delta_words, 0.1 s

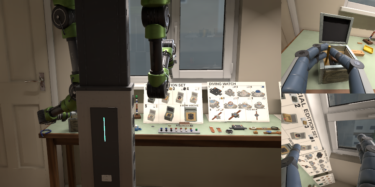R 209 245 1959, 26 36 90, 10 -93 35, 126, tips 0 -75 146, 12 74 147, -12 74 147. L -464 526 1843, 15 19 97, 99 -6 -14, 2, tips 0 11 145, 12 -7 147, -12 -10 146. Base. Camera 656, 0 21 98, 100 2 0

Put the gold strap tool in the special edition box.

R right 0 tipaway 0i500500500m500500500 L left 1 down 4 tipright 1 close 2t500497499i500502499m500503499 B500500500
